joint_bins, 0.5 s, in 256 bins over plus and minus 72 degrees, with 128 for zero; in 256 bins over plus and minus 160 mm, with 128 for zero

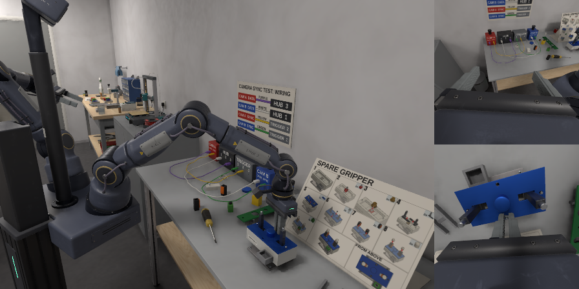R joints 59 40 -2 60 -10 63 -24, 318 -701 950, -1 0 -100, 55 83 -1, 8. L joints 25 -31 -29 113 38 86 77, 250 340 1284, 69 -58 -43, -66 -75 -6, 110. Torso joints 590. Base. Camera -451 -1004 1497, 77 56 -30, 59 -81 0

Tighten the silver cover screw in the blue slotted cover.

128 128 128 128 128 128 128 53 128 128 128 128 128 128 128 255 128 128 128 128
